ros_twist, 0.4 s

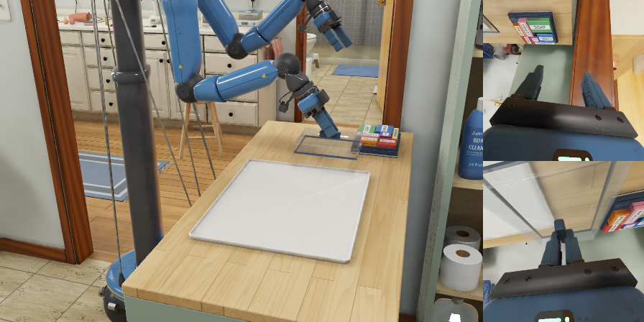R 490 -405 113, 55 -24 -80, 39 92 0, 13. L 605 -39 287, 51 -39 -77, 60 80 0, 70. Base. Camera 154 -1770 611, 5 92 -39, 100 -6 -2

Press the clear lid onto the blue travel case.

right_twist: {linear: {x: 0.075, y: 0.061, z: 0.001}, angular: {x: -0.01, y: 0.01, z: 0.70}}
right_gripper: {position: 0.000}
left_twist: {linear: {x: 0.000, y: 0.000, z: 0.000}, angular: {x: 0.00, y: 0.00, z: 0.00}}
left_gripper: {position: 0.070}
cmd_vel: {linear: {x: 0.000, y: 0.000}, angular: {z: 0.000}}
